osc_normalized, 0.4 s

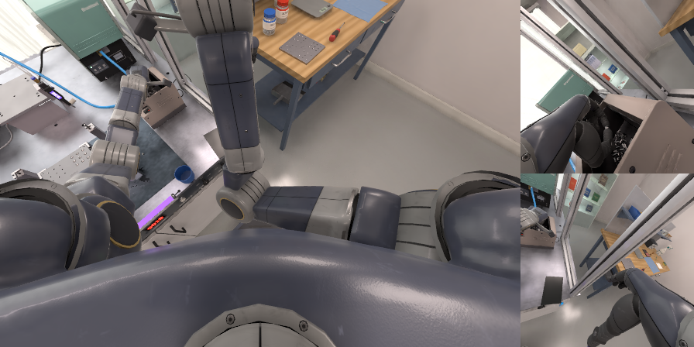R 425 54 403, 0 0 -100, 100 0 0, 96, tips 15 -12 123, 21 106 124, 4 106 125, -13 107 122, -28 104 102. L 748 482 120, 35 27 -90, -88 -23 -41, 0, tips 17 -36 106, 19 -54 108, 6 -44 67, -10 -41 60, -22 -41 54. Camera 90 2 702, 36 -1 -93, -2 -100 0

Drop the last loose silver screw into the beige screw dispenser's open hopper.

[0.000, 0.000, 0.000, 0.000, 0.000, 0.000, -1.00, 0.000, 0.000, 0.000, 0.000, 0.000, 0.000, 0.000, 0.000, 0.000, 0.000, 0.000, 0.000, 0.000, 0.000, 0.000, -0.005, 0.003, 0.005, 0.000, 0.000, 0.000, 0.93, -0.003, 0.038, 0.005, -0.005, -0.039, 0.003, 0.000, 0.000, -0.006, 0.000, 0.000, 0.000, 0.000, 0.000, 0.000]
